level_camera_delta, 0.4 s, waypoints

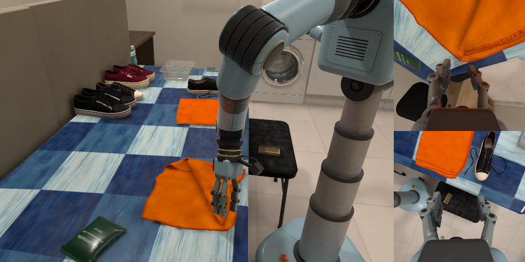R 327 343 1512, -42 90 -9, -27 -3 96, 75. L 87 589 615, -2 91 -41, 76 29 59, 40. Camera 1391, 0 49 87, 100 -1 0

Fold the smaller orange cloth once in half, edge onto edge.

R500500499 L503480520494480509500
